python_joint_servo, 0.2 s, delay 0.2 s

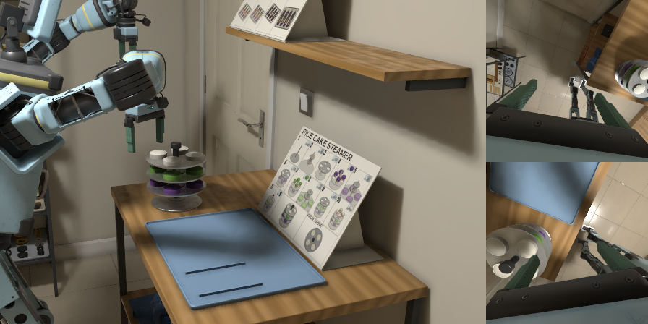R joints 141 49 -110 125 -67 84 131, 361 -208 247, 0 -1 -100, -88 -48 0, 110. L joints 135 45 -88 81 -72 115 -139, 481 310 403, 0 0 -100, 0 -100 0, 110. Torso joints 484. Base. Camera -163 -1718 725, 46 83 -32, 88 -48 2
right.servo_j([2.455, 0.862, -1.916, 2.179, -1.174, 1.472, 2.293])
right.gripper.move(0.110)
left.servo_j([2.351, 0.786, -1.537, 1.416, -1.251, 2.008, -2.433])
left.gripper.move(0.110)
torso.move(0.484)
base.move(0.000, 0.000, 0.000)

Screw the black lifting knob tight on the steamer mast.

finish()
